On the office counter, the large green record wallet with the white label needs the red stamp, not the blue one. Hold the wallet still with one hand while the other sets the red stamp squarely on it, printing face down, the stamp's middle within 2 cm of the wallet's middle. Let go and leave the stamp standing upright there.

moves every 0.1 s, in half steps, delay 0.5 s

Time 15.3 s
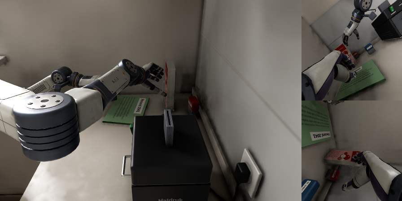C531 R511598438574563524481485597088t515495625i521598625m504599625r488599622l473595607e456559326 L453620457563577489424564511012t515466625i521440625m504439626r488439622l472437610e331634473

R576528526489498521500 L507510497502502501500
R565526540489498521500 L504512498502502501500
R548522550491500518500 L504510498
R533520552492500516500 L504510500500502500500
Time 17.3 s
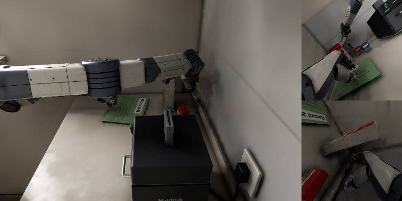C531 R545615454540591509481499598088t515495625i521598625m504599625r488599622l473595607e468560379 L456627456561578488424563516012t515466625i521440625m504439626r488439622l472437610e332633476

R467500469490502527500
R467506474492502523500m500499500r500499500
R470516480495500516500
R477528488497500508500t500503500i500496500m500496500r500496500l500501500 L500502500
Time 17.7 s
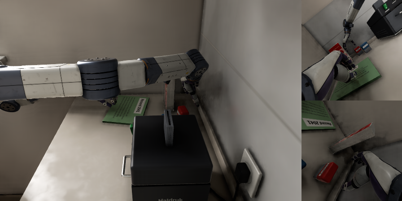C531 R540613442527596505481500598088t515495625i521598625m504599625r488599622l473595607e469557371 L456627455561578488424563516012t515466625i521440625m504439626r488439622l472437610e332633476

R485534493t500507501i500495501m500498500r500497500 L500510500
R493536496t500504500i500495500m500496500r500496500l500499501 L500520500
R497534501t500501500i500499500m500499500r500497500 L498524499
R499532502t500506500i500496500m500498500r500497500l500497501 L500524500
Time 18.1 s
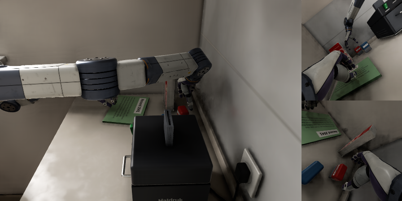C531 R533614436512599500482503598088t515495625i521598625m504598625r488599622l473595607e469557369 L456626455561578488424563516012t515466625i521440625m504439626r488439622l472437610e332633476

R499528502t500502500i500498500m500497500r500498500 L500520500
R500524500t500505500i500496500m500498500r500495500l499498501 L500518500
R501514498t500501499i500496500m500496500l499496501 L498514499
R501506498t500509499i500489500m500488500r500488500l499496500 L500514500
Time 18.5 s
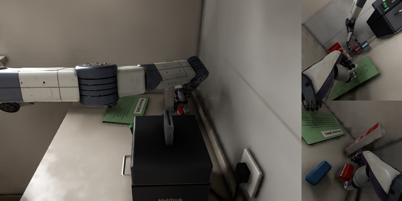C531 R531621435511599499482503598079t515500625i521593625m504594625r488594622l473594607e469560367 L455629455561578488424563516012t515466625i521440625m504439626r488439622l472437610e331633475

R500504500t500509500m500488500r500495500 L500512500
Rt500505500i500496500m500495500r500495500l500496500 L500514500
R500500500r500495500l500494500 Lt499503500
R502494501t501512499i500495499m500498499 Lt500505501
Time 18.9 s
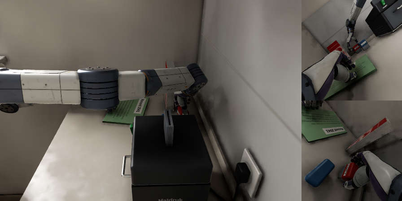C531 R531626435511599499482503598071t515505625i521589625m504592625r488589622l473589609e469562367 L455633455561578488424563516012t515466625i521440625m504439626r488439622l472437610e330634475

R503482499t501521498i500488499m500494499e500486500 Lt499507501e499500502
R502468501t501526496i500485498m500492499e501482498 Lt499508502
R502456501e501478498 Lt499509502
R502454501t502526495i499483498m500490499r500497500l500498500e499478497 Lt499510502
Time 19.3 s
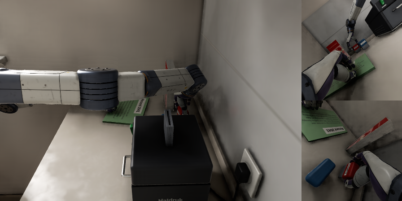C531 R531626435511599499482503598058t515509624i521582626m504583625r488583622l472584609e469563367 L455634455562578488424563516008t515462624i521440625m504439626r488439622l472437610e329634475

R501468498t502524496 Lt499511503
R500488500t502523496i499484498m500491498 Lt499512503
Rt501522496
R502500501t501520497i500487499m500492499 Lt500513503
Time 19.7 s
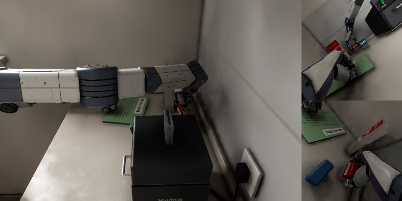C531 R531621435511599499482503598055t515513624i521582625m504583625r488578622l472579609e468559367 L455634455562578488424563516008t515462623i521440625m504439626r488439622l472437610e329634475

Rt501519497m500493499 Lt500513503
Rt501518498 Lt500514503
R500484500t501517498i500488499 Lt499514503
R498456499m500494499 Lt499515503
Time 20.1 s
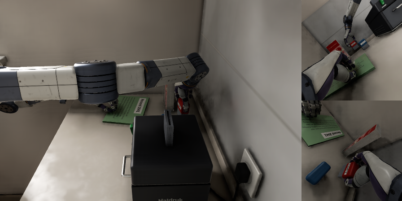C531 R531617435511599499482503598055t515513624i521582625m504582625r488576622l472578609e468557366 L455634455562578488424563516009t515463623i521440625m504439626r488439622l472437610e329634475

R487428499
R466416497 Lt499516502
R442424498
R417450499e482472424 Lt499517502
R400478504500506500500e480484420
